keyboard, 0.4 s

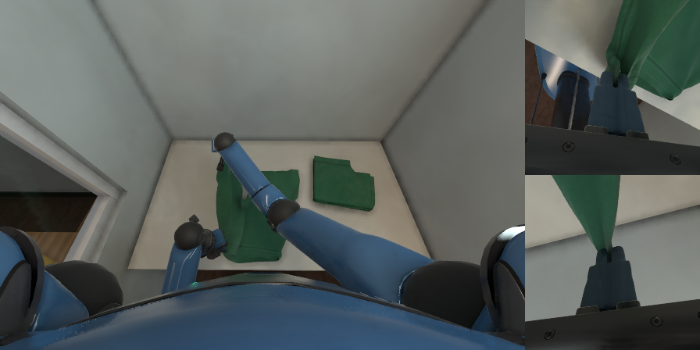R -181 666 575, -24 78 58, -97 -19 -15, 3. L -150 728 156, 18 98 8, 89 -20 41, 3. Base. Head 0 57. Camera 879, 0 84 54, 100 0 0

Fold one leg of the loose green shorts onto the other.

R> d61 f1 w2 k2 e2 z3 L> d46 f3 s1 i2 e13 l1 x1
